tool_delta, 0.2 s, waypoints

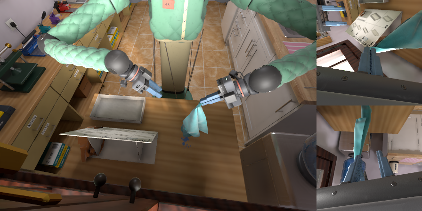R -24 509 385, 70 69 -17, -1 24 97, 33. L 155 493 318, -84 54 -4, 51 76 -40, 2. Base. Camera 868, -4 85 53, 100 5 0

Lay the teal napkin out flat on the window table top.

R513509502507490506500 L495493492488510500499 B500500500
